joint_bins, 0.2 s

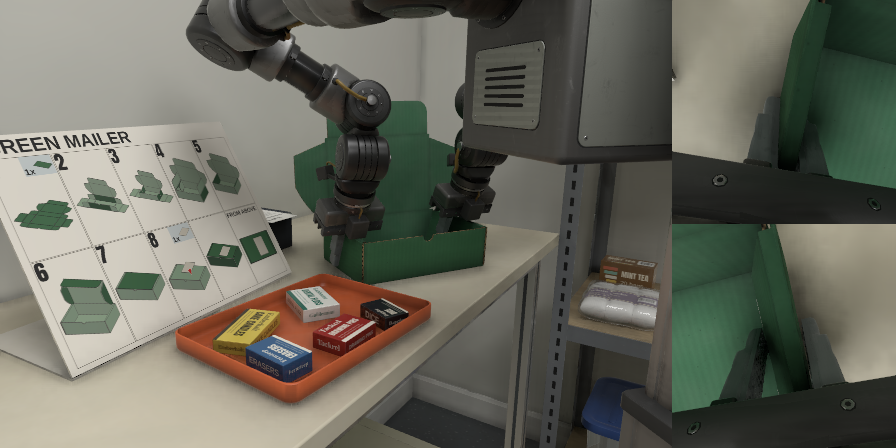R joints 92 -3 -125 96 -53 -25 -3, 530 -3 31, 40 8 -91, 19 -98 -1, 30. L joints 88 27 -124 118 -64 -41 11, 484 230 23, 41 8 -91, 19 -98 0, 9. Torso joints 800. Base. Camera -412 444 308, 95 -22 -23, -23 -97 -1

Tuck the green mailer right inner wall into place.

129 131 128 130 129 128 126 1 128 128 128 128 128 128 128 2 128 128 128 128
